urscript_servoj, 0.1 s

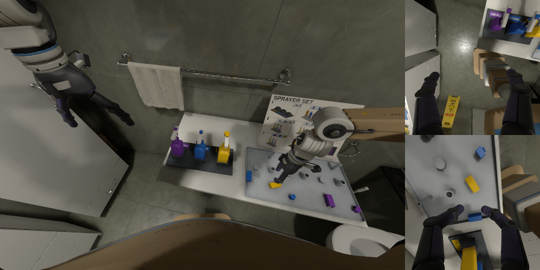R joints 88 52 -117 116 -64 -13 0, 301 -334 123, 0 1 -100, -87 49 1, 33, tips 0 -25 146, 0 25 147. L joints 145 31 -124 113 -71 41 -105, 342 256 426, 0 0 -100, 0 -100 0, 126, tips 0 75 146, 0 -74 147. Torso joints 626. Base. Camera 91 -3 688, 61 -2 -79, -3 -100 0
servoj([1.5384, 0.9120, -2.0482, 2.0215, -1.1119, -0.2286, 0.0066]) # right
rq_move(189) # right
set_thumb([0.000, -0.025, 0.146]) # right
set_index([0.000, 0.025, 0.147]) # right
servoj([2.5357, 0.5399, -2.1560, 1.9757, -1.2389, 0.7204, -1.8277]) # left
rq_move(0) # left
set_thumb([0.000, 0.075, 0.146]) # left
set_index([0.000, -0.074, 0.147]) # left
set_torso([0.626])
set_base([0.000, 0.000, 0.0000])

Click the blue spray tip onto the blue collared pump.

servoj([1.4247, 1.0696, -2.0627, 2.0240, -1.0231, -0.3225, 0.1999]) # right
set_thumb([0.000, -0.024, 0.146]) # right
set_index([0.000, 0.024, 0.147]) # right
servoj([2.5354, 0.5384, -2.1564, 1.9748, -1.2392, 0.7200, -1.8279]) # left
set_base([0.000, 0.000, 0.0002])
